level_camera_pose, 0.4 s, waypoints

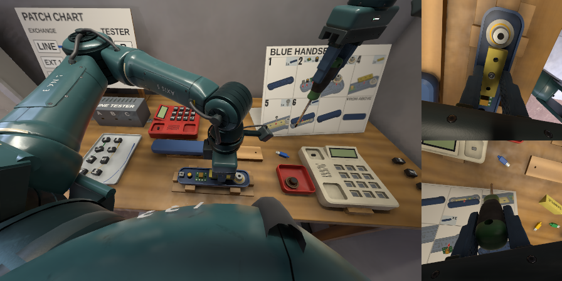R 273 145 340, 0 100 1, -93 0 -37, 32. L 30 339 191, 1 100 0, -7 0 -100, 24. Base. Head 21 48. Camera 396, 0 74 67, 100 0 0
R568536335500600501407500463032 L507585298501600500493500400024 B500500500 E500500

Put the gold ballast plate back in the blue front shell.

R568536335500600502408500462000 L508587298501600500493500400021 B499500500
